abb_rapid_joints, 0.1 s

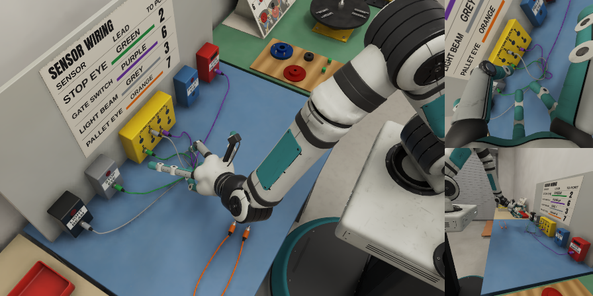R joints -47 27 127 86 -57 161, 537 207 161, 80 -37 -47, -35 34 -87, 42, tips 0 -29 146, 112 -37 129, 17 24 147, -17 23 147, -113 -37 129. Torso joints 687. Base. Camera 207 618 958, 30 -49 -82, -86 -51 -1
MoveAbsJ [-47.2,27.4,127.5,86.4,-57.2,160.8], vmax, fine, tool0;
g_MoveTo 41.8;
Set_thumb [0.0,-28.6,146.5];
Set_index [112.4,-37.0,128.8];
Set_middle [17.3,23.8,146.9];
Set_ring [-16.6,23.4,146.7];
Set_little [-113.3,-37.1,128.7];
Set_torso [687.5];
Set_base [0.0,0.0,0.0];

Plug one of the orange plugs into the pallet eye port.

MoveAbsJ [-51.2,28.9,124.0,98.7,-60.0,160.2], vmax, fine, tool0;
g_MoveTo 41.7;
Set_index [112.4,-37.1,128.7];
Set_middle [17.1,24.1,147.6];
Set_ring [-16.6,23.7,147.1];
Set_little [-113.2,-37.1,128.8];
